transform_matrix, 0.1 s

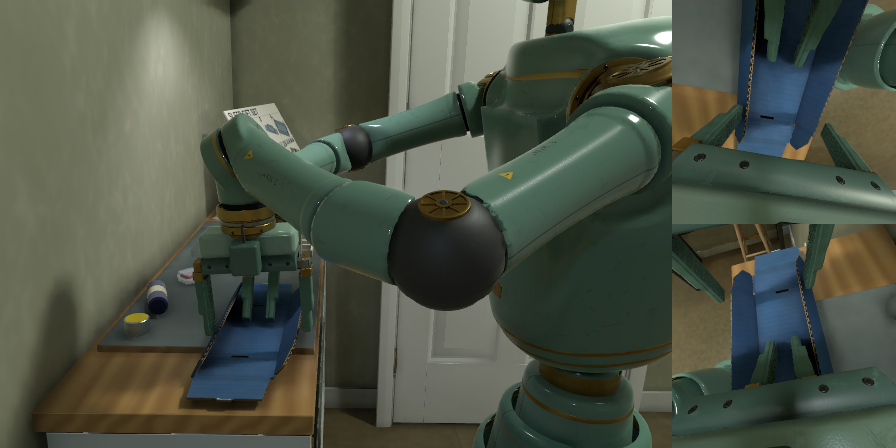R 522 116 28, 0 66 -75, 100 1 1, 21. L 511 200 53, -7 0 -100, -100 3 7, 110. Base. Camera 424 818 349, -1 -96 -26, -100 1 1
right matrix: -0.010 1.000 0.002 0.522 0.753 0.006 0.657 0.116 0.657 0.008 -0.753 0.028; gripper: 0.021
left matrix: -0.035 -0.997 -0.071 0.511 -0.999 0.035 -0.001 0.200 0.003 0.071 -0.997 0.053; gripper: 0.110
base: 0.000 0.000 0.000

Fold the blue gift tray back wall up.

right matrix: -0.002 1.000 0.008 0.524 0.767 -0.004 0.642 0.116 0.642 0.007 -0.767 0.013
left matrix: -0.035 -0.999 -0.021 0.517 -0.999 0.035 0.000 0.200 0.001 0.021 -1.000 0.047
